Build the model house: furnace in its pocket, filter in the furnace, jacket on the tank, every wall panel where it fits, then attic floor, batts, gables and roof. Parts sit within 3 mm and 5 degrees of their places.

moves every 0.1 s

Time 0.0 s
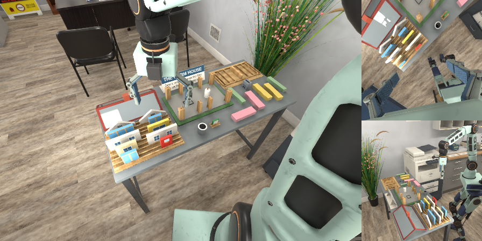C551 R487596341500600499600500492138e533500271

hold
B501499502
B504495506
B508490512
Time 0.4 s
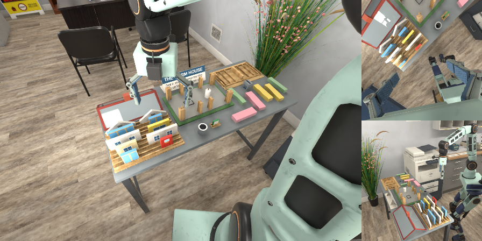C551 R487596342500600500600500492138e534500271

B512485518
B516481524
B519478529
B522474534
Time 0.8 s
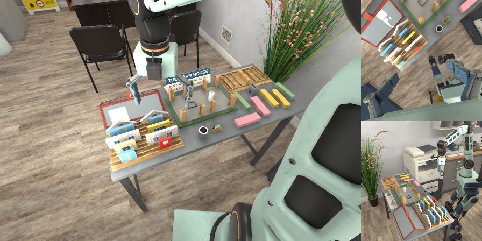C551 R487596342500600500600500492138e532500270

B525471537
B527468540
B529466543
B529466545
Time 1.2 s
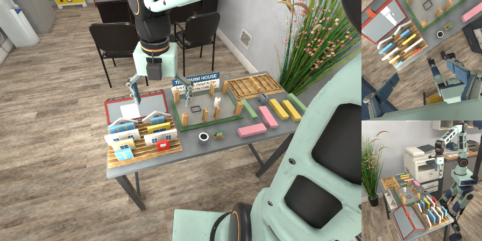C551 R487596341500600500600500492138e532500270

B530465546
B531465546
B530465545
B529467543
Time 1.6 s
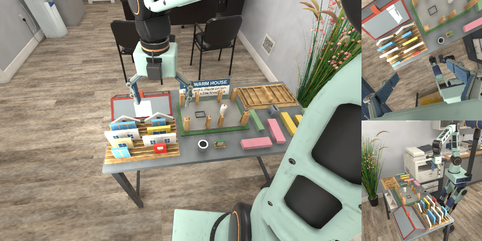C551 R487596341500600499600500492138e532500270

B527468541
B525471538
B522473534
B519477529
